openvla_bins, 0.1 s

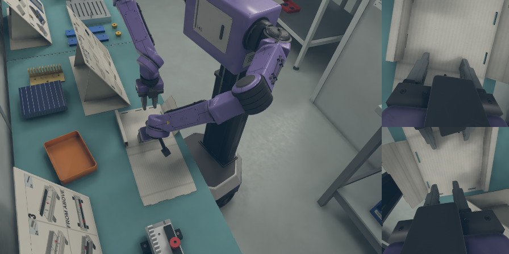R -163 -86 1207, -11 66 74, -93 20 -32, 30. L -164 39 1212, -28 21 94, 91 -24 33, 66. Base. Camera 1820, 10 -65 -75

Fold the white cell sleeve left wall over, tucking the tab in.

139 126 131 128 127 129 82 128 128 128 128 128 128 179 128 128 128
